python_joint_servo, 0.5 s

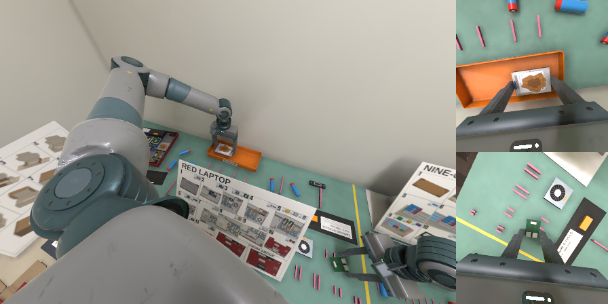R joints 92 50 -125 133 -110 58 -45, 409 -218 32, -3 14 -99, 76 65 7, 46. L joints 95 63 -123 105 -98 61 -119, 543 435 28, 3 1 -100, -30 95 0, 99. Torso joints 733. Base. Head 40 49. Camera 115 50 655, 50 43 -75, 64 -76 0
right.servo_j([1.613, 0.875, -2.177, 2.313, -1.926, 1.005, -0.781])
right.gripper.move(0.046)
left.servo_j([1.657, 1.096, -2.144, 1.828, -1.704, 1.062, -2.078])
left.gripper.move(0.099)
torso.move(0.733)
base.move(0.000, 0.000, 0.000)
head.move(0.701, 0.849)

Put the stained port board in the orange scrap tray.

right.servo_j([1.591, 0.868, -2.188, 2.297, -1.952, 0.982, -0.777])
left.servo_j([1.629, 1.095, -2.130, 1.820, -1.718, 1.049, -2.077])
left.gripper.move(0.114)
